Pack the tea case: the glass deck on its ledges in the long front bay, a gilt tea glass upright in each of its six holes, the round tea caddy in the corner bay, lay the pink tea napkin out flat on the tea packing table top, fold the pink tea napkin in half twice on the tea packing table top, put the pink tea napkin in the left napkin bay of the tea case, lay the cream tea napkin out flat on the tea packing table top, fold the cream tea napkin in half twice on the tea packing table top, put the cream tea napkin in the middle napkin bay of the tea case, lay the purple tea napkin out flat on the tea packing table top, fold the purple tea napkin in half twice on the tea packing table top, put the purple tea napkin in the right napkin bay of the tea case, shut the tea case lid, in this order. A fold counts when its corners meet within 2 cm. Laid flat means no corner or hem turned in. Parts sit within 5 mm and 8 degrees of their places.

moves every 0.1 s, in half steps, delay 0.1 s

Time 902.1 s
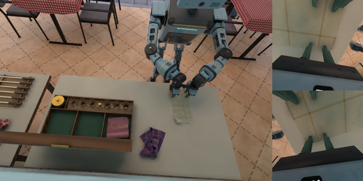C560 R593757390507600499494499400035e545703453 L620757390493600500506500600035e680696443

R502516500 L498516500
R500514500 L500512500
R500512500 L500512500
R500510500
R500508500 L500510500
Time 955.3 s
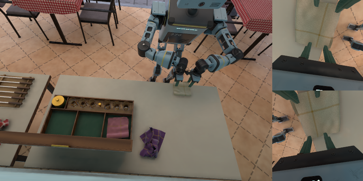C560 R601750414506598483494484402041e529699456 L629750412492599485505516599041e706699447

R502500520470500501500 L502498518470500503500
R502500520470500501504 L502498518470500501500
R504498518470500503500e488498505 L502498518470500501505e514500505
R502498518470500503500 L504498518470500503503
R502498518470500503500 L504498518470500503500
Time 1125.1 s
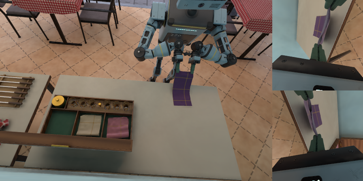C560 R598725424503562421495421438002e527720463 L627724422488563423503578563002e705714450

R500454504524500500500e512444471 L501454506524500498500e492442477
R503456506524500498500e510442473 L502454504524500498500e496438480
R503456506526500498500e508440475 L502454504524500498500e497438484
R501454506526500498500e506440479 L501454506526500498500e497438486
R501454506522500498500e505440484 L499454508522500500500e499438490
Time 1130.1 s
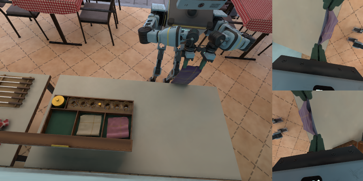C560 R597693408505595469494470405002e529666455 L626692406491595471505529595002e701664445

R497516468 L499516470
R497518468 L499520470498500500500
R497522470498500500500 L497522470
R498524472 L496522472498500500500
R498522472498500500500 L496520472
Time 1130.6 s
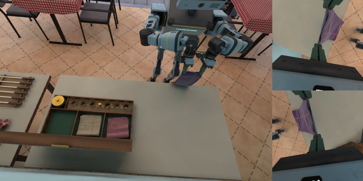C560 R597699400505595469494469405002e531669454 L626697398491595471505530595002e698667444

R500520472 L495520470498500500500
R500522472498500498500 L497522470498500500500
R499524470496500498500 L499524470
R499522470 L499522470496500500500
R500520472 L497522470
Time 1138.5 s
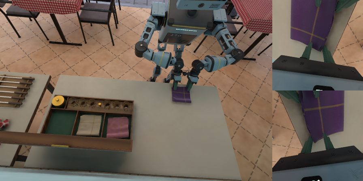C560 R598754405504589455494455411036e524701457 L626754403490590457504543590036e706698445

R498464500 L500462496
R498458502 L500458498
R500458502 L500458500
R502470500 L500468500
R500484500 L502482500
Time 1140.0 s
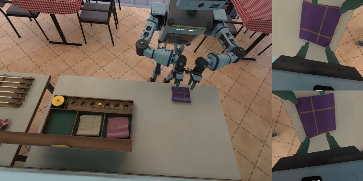C560 R598744401505594465494465406056e527695455 L626744399491594467504533594056e704693444

R500508474522500498500 L500508476522500498500e473496494
R498510474522500498510 L498508476522500498509e467494493
R498510474520500498500 L498508476520500498500
R498510474520500500507 L500512476520500498507
R498512476520500500500 L498514476520500498500
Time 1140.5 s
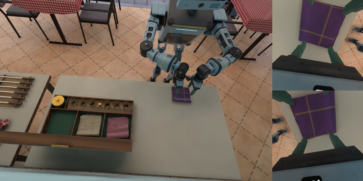C560 R598747395506598483493484402081e534695453 L626746393492599485505515599081e697692442

R498516480518500498500 L498516478518500498500
R497524484516500499500 L499522484516500499500
R497528488512500499500 L499528488512500499500
R499528494506500499500 L499528494506500499500
R500524498502500500500 L500526498502500500500
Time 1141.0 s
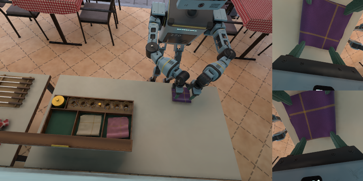C560 R597753390507600499494499400082e545697451 L625753388493600501505499600082e685696441

R500518500 L500518500
R500510498 L500510500
R500504498 L500506500
hold
L500500500
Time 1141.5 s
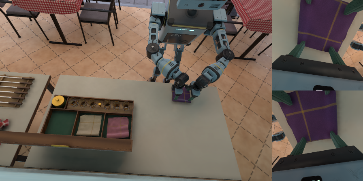C560 R597756390507600499494499400082e546699451 L625755388493600501505499600082e684697442

hold
R500502500 L500500500
R500508500 L500506500
R500514500 L500514500
R500516500 L500518500
R500516500 L500516500
R500512500 L500512500
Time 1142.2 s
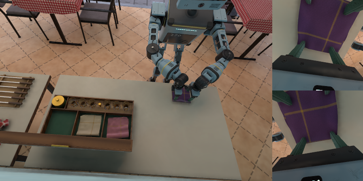C560 R597758390507600498494499400082e547700451 L625758388493600501505500600082e684698442

R500512500 L500510498
R500510500 L500508498
hold
R500508500 L500506500
hold
R500506502 L500506500
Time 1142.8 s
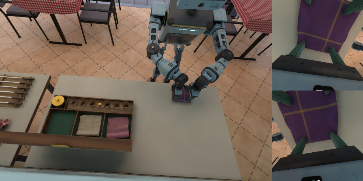C560 R597758390507600498494499400082e547700451 L625758388493600501505500600082e684698442

R500506504 L500506504
R501506508 L501506508
R501506514 L501506512
R502506518 L502506518
R502506520 L502506520
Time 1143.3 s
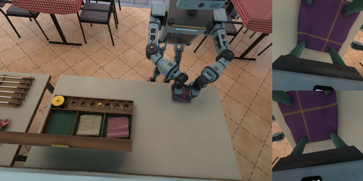C560 R597758393507600498494499400082e544701451 L625758390493600501505500600082e687699442

R500506520 L504506520
R500506518 L502506520
R502506518 L502506520
R502506520 L502506520
R502506520 L502506520
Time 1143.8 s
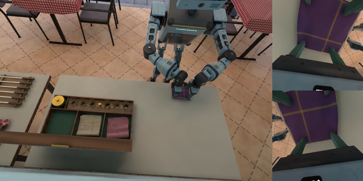C560 R598758398507600498494499400082e540702452 L626758395493600500505500600082e691700443

R502506520 L502506520
R502506520 L504506520
R500508520 L504506520
R500506520 L502506522
R500506520 L502506520
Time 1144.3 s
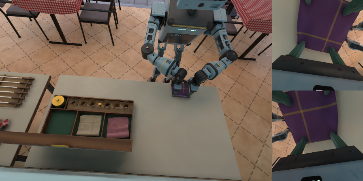C560 R598758403507600498494499400082e536703453 L626758401493600501505500600082e694700443

R501508516 L504506518
R501506514 L503506516
R501506512 L501506512
R499506508 L501506508
hold
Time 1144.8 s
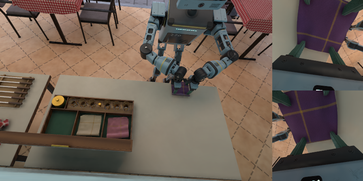C560 R598758406507600498494499400082e535703454 L626758404493600501505500600082e697701444

hold
R500508502
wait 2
R500506502
R500506504 L502506502
R501506506 L503506506
R501506508 L501506510
R501506508 L501506508
R499506506 L503506506
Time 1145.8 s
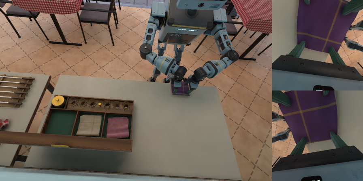C560 R598758407507600498494499400082e534704454 L626758405493600501505500600082e697701444

R498506504 L502506504
R500506504
L500506502
hold
hold
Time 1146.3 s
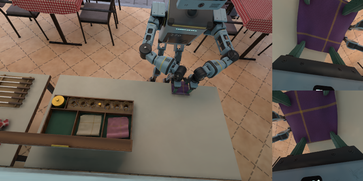C560 R598758408507600498494499400082e534704454 L626758406493600501505500600082e698701444

R500502500 L500502502
R500496500 L500496502
R498486502 L500484500
R498474504498500500490 L500472502498500500490
R501466510490500501490 L501466510490500501490
R502466518482500502484 L502468518482500502485
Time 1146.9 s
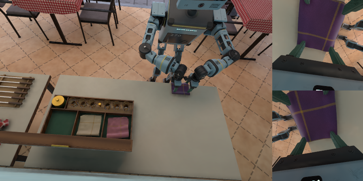C560 R598753409507600495494496400072e532702454 L626752407493600498505503600072e699699444

R502474522476500502500 L504476522476500500500
R500484522474500502494 L504486522472500500497
R500492522472500502500 L502494520470500503500
R502498522470500503497 L500498520470500503497
R502500524470500503500 L502498522472500502500
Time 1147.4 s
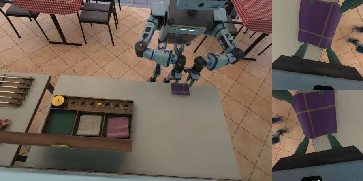C560 R598749415505595470494470405060e524701457 L627749413491595471505529596060e707698446

R502498522470500501497 L504498522472500502500e521498506
R502500524470500501500 L504500522470500501500
R502500524472500502500 L504500520470500501495
R500500524472500502500e494504504 L504500522470500503500
R502500524470500503495 L504498522470500503497
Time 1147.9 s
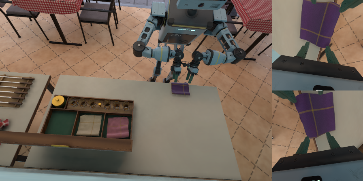C560 R599749421504583444494444417057e520703459 L628748419490583445504555583055e711699447

R502500522470500503500 L504500522470500501500
R502502520470500503500 L502502522470500501500
R502506518470500503500 L500506518470500503500
R503510516470500503500 L501510514470500503500
R501512514470500503500 L503514512470500501500
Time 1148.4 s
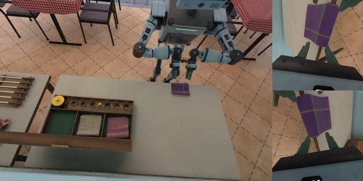C560 R599750426503563423496423437052e522708460 L628749424489564424503577564052e709705448

R499514514470500503504 L501516512470500501504e484526501
R499512512470500503500 L499516512470500503500e482526502
R499514512468500503500 L499514512470500503500e480526502
R499514510468500503497 L501514510470500503500
R499516508470500503500e518520500 L501514510470500503500
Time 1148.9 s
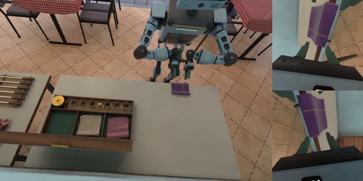C560 R599753430502538408497408462053e525716462 L628753428488540409501592540056e704712449

R501516506470500503500e520522502 L501516508470500501500e485540511
R500516502470500501500e515534511 L498516504470500501503e490550519
R500518502470500501500e508546521 L500516504470500503500e496552524
R500516502470500503500e506550526 L500516504468500503497e498550526
R502516502470500503505e506546528 L500514502468500503500e498546528
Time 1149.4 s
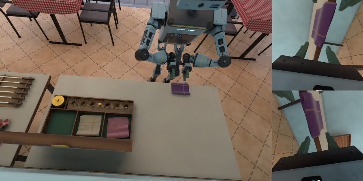C560 R599757430501513401498401487053e528723464 L628757429487515402500599515059e702722453

R500516502470500503500e506544528 L500514502470500503500e500544528
R500514502472500502500e504542528 L500514502474500502500e500542528
R502512502478500502500e502538528 L498514502478500500500e502536526
R502508502484500501500e500526522 L498508500484500499500e502526522
R500506500490500501500e499516516 L500506500490500501500e503518516
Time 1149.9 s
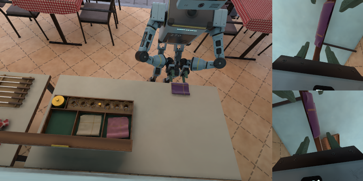C560 R599761431501488401500401512058e530736473 L628761430488489401499599489055e702735461

R500502500496500500503e497508508
hold
R500500500500498500495
hold
R498500500500500500500
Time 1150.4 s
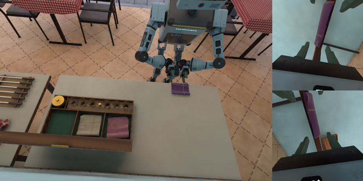C560 R599761431502485401500401515056e529737474 L628761430488487402499599487055e702736462

hold
R500502500
hold
hold
hold
R502500498490500501500e503512510 L500500498490500501500e503512510
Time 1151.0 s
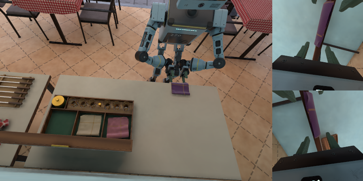C560 R599762431502485401500401515056e529737474 L628761430488487402499599487055e702736462

R501500494482500502500e504522520 L501502494480500502500e504522522
R501502492478500502500e504526524 L501502492478500502500e504526524
R499502492478500502500e506526524 L499502492478500502500e502524524
R499502494478500502500e506524524 L499502494478500502500e500524524
R499502492478500500500e508522521 L499502494478500502500e498522524
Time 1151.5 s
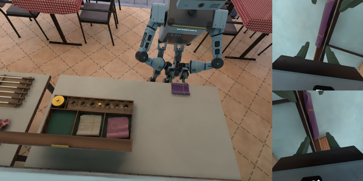C560 R599762429502467406502406533056e531744480 L628762428488468406497595468055e702743468

R501504492478500500500e510522521 L499502492478502500500e496522522
R501502494478500502500e512522519 L499502492478500500500e494522523
R499500494480500502500 L499500494480500502500e492520521
R497498494482500502500e511512511 L499498494480500502500e492516519
R499498494482500502500e511514515 L501496494480500502500
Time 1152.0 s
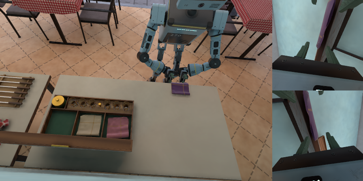C560 R599762427502449414502414551056e534748484 L628762426488449415497586449055e700748474

R499498494480500502500 L499496494482500502500e487512509
R499496494480500502500 L499496492482500502500e487514513
R499494494482500502503e516506503 L499496494482500502500e485510507
R502490496488500501500 L500492496488500501500
R500488496496500500496 L500488498
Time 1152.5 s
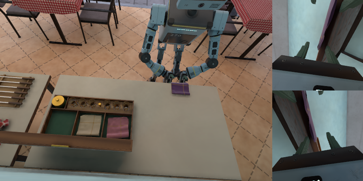C560 R599761425503436423503424564059e538750485 L628761424489437423496577437055e697751476

R498484498 L502486498
R498486498 L502486498500500498503
R500488498 L500486498
R502488498502500500500 L500486498502500500495
R500490496508500499500 L499488494506500501500
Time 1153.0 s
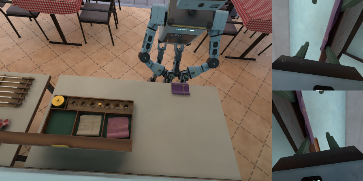C560 R599757425502435424503424565055e536750484 L628757424488436424496577436056e698750475

R499492494514500499495 L499492494514500499500
R499492494516500499500 L499494494516500499500
R499492494516500499500 L499494492516500499496
R499494494516500499500 L499494492516500499500
R499496494516500499496 L499494492516500499500
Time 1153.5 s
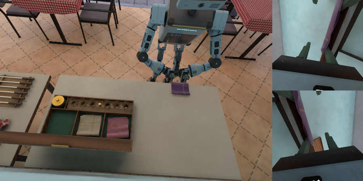C560 R599755423502448415502415552050e531748485 L628755422488449415497586449048e703748475

R499496494516500499500 L499494492516500499500
R499498494518498500500 L499496492518500498496
R497498494518500500500 L499496490518500500500
R497498494518500498496 L497496492516500501500
R499498492518500498500 L497496492516502499500e509490493
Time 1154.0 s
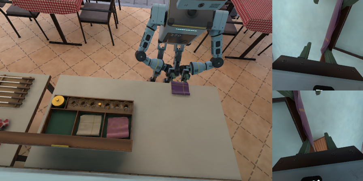C560 R599754422502463407502407537042e527747485 L628754421488464407497593464044e707747475

R499498494516500499500 L497498492516502499500e509488491
R500500496510500499500 L497498492510500499500
L497498494502500500503
L498498496498502500503
L498500496498502500497
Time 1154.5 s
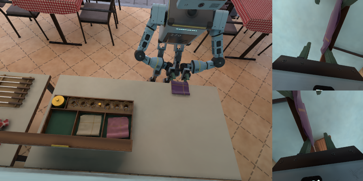C560 R599754421501470405501405530041e526746485 L628753420488472405498596472046e709746474

hold
hold
R500500498
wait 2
R500502498504500500494 L500502496504500500493
R500506496508500499488 L502506496508500499487
R500508496510500499500 L502508496508500499500
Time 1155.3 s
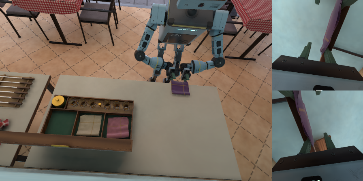C560 R599754421501472404501404528032e526746485 L628754420488474404498596474031e709745474

R500506496508500499493 L500508498508502501494
R500506496508500499500 L500508498508500501500
R500508498510500499494 L500506496510500499493
R500508498510500499500e496496496 L500506496510500499500
R500506498510500499494e496494494 L500506498508500499494
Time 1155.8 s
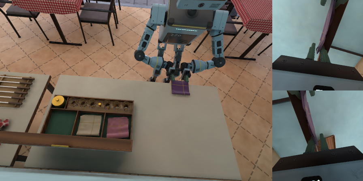C560 R599756420501481402500402519016e525746485 L628756419487482402498598482016e710745475

R500506498508500499500 L500508498508500499500
R500506498508500499489 L500506498510500499495
R500508498510500499500 L500508498510500499495
R500508498510500499500 L500508500508500499500
R500506498 L500506500
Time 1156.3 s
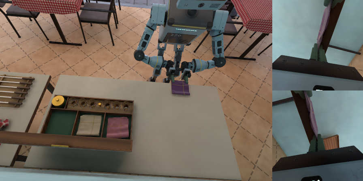C560 R599758420501488401500401512003e524745485 L628757418487490401499599490003e710745475

L500502500502500500500
hold
hold
hold
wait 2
R500496500502500500500 L500496500502500500500
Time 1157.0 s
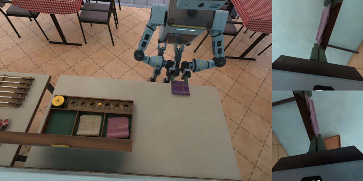C560 R599759419501490400500400510003e524745485 L628758418487492401499600492003e710745475

R502488500506500499500 L500488500506500499500
R500478498512500499500 L500478498510500499500
R500468496516500499500 L500470498516500499500
R497462492522500498500 L499464494522500498500e506480481
R495462488528500500500 L499462490528500498500e504476476
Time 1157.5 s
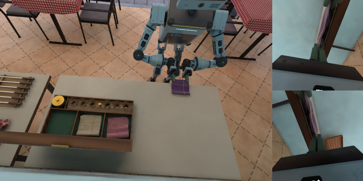C560 R599752419501503400499400497003e522743483 L628752418487504401500600504003e712742473

R497462484530500499500 L499462484530500499500e500474474
R499462484530500497500 L498464482532500499500
R499462484532500497500 L500462482532500497500
R499464484532500497500e505470465 L498462482530500497500
R499464484530500497500e509468465 L498464482530500497500
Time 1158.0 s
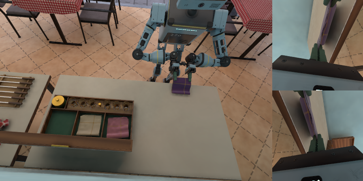C560 R598742414502532405497405468003e522736476 L628741413488533406501594533003e711735465

R499462484530500497500e511468467 L497462484530500497500
R499460484528500498500 L499460486528500498500
R501458484526500500500 L501458486526500498500
R500456482524500500500 L499456484524500500500
R500456482522500498500 L497456484520500500500
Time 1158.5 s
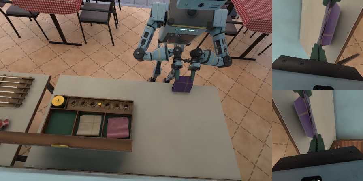C560 R598731410502555416497416445003e526727467 L628730409488556418503583556003e706727457

R500456482520500498500 L496456482520500498500
R500456482518500498500 L500456480520498498500
R498456482518500498500 L500456480520500498500
R497456484520500498500 L500454480518500498500
R499458484520500498500 L499454484518500498500e480458476
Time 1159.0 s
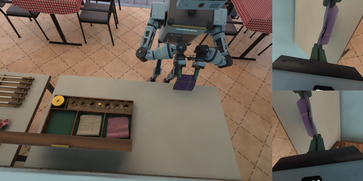C560 R598720406503568426496427432003e530720461 L627719404489569428504572569003e701720451

R499456484520500498500e514446473 L499456484520500498500e486446475
R499454484520500500500e506432473 L498456482520500498500e490438477
R498456482518500498500e504432478 L498456482518500498500e492434479
R498458482518500498500e504434482 L498456482518500500500e492434481
R498458482520500498500e507434483 L498458482520500500500e493434485
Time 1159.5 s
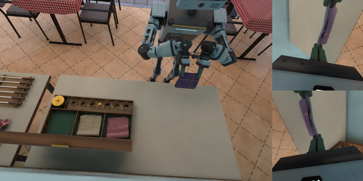C560 R597706401504581442495442419003e534701454 L627706399490582444504557582003e697701444

R501460484518500498500e507436487 L499460484518500498500e493436489
R501466486514500499500e503444492 L499466486514500499500e497444494
R499476490510500499500e502458496 L501476492510500499500e500458496
R499484494506500499500e500472498 L502484496506500499500e504474500
Re498486500
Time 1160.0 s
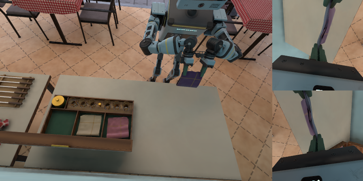C560 R597699397504588452495452412003e535689452 L627698396490588454505547588003e696689442

hold
R500500500
hold
hold
hold
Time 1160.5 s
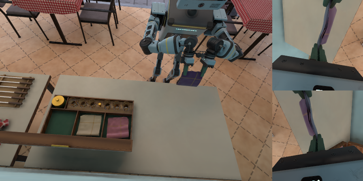C560 R598698397504588452495452412003e535687452 L627697395490588454505547588003e696688442

hold
hold
hold
hold
hold
